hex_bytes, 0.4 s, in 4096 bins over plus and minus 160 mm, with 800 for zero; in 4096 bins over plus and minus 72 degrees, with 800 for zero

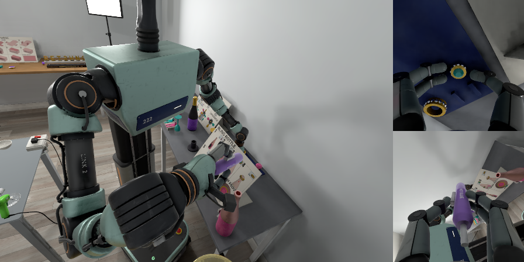R 99 305 292, 61 35 71, -16 93 -32, 27, tips 0 -22 146, 12 21 147, -12 22 147. L 356 887 882, 0 100 0, -96 0 28, 39, tips 0 28 130, 12 -27 131, -12 -27 131. Base. Camera 899, 6 60 80, 99 -10 0

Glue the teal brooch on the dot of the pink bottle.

7FF8017FC800800800E87800800800800800800800800800804801869800800800B1A800800800800800800800800800800800800
